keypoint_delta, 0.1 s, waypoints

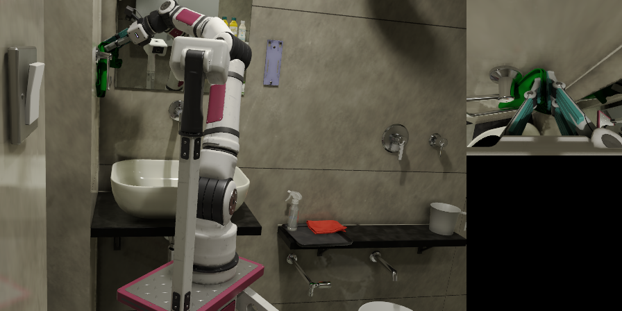R -415 29 1590, -85 48 21, 2 -37 93, 7. Camera 1351, 2 23 97, 100 -8 0

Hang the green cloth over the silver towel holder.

R502516499499497503499500495
